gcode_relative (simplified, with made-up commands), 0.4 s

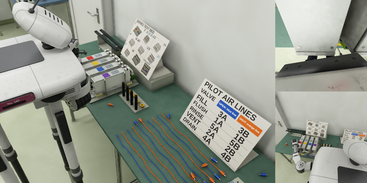R 406 567 59, -10 -2 -99, 27 -96 0, 23. Base. Camera 6 -918 1082, 41 65 -64, 85 -53 1

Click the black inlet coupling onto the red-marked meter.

G91 G1 X0.0 Y0.0 Z1.0 A0.0 B0.0 C0.0 S39.9
